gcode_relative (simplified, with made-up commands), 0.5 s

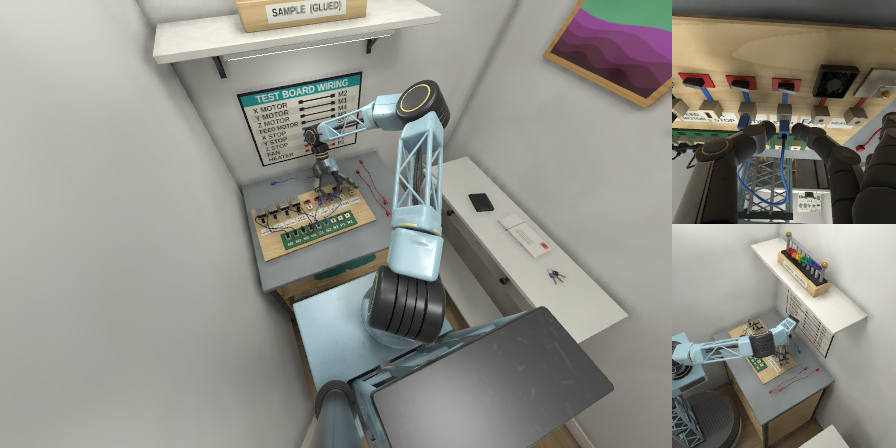R 664 -58 65, -49 -1 -87, 3 -100 0, 21, tips 0 -23 175, 30 124 158, 0 21 178, -30 124 157. Base. Camera 5 178 900, 50 -20 -84, -37 -93 0

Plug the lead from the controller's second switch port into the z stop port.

G91 G1 X-3.2 Y-0.7 Z1.8 A-0.2 B-0.5 C0.0 S12.8
M100 (thumb) 0.0 3.9 -1.1
M100 (index) 0.0 -1.6 1.6
M100 (middle) 0.0 -6.7 -2.1
M100 (ring) 0.0 -1.8 1.8
